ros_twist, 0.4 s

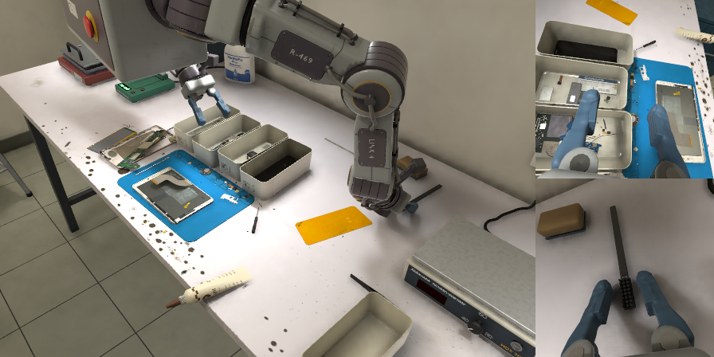R 418 -365 21, 76 2 -65, 2 -100 0, 27. L 163 27 141, 5 -76 -64, -100 -6 0, 53. Base. Camera -246 -783 658, 45 64 -62, 82 -57 0

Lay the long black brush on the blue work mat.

right_twist: {linear: {x: 0.000, y: 0.001, z: -0.001}, angular: {x: 0.00, y: 0.00, z: 0.00}}
right_gripper: {position: 0.007}
left_twist: {linear: {x: 0.000, y: 0.000, z: 0.000}, angular: {x: 0.00, y: 0.00, z: 0.00}}
left_gripper: {position: 0.053}
cmd_vel: {linear: {x: 0.000, y: 0.000}, angular: {z: 0.000}}
